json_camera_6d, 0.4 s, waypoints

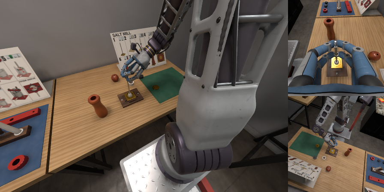R -93 -103 492, -72 67 18, -47 -67 58, 0, tips 18 -7 146, 18 6 146, -18 13 147, -18 -12 147. Camera 483, 0 -65 -76
{"arm": {"position": [-0.093, -0.103, 0.492], "rotation": [-0.505, -0.331, -0.797, -0.474, -0.665, 0.577], "gripper": 0.000, "thumb": [0.018, -0.007, 0.146], "index": [0.018, 0.006, 0.146], "middle": [-0.018, 0.013, 0.147], "ring": [-0.018, -0.012, 0.147]}}

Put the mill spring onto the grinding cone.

{"arm": {"position": [-0.093, -0.095, 0.500], "rotation": [-0.505, -0.331, -0.797, -0.474, -0.665, 0.577], "gripper": 0.000, "thumb": [0.018, -0.005, 0.145], "index": [0.018, 0.001, 0.144], "middle": [-0.018, 0.005, 0.144], "ring": [-0.018, -0.003, 0.144]}}
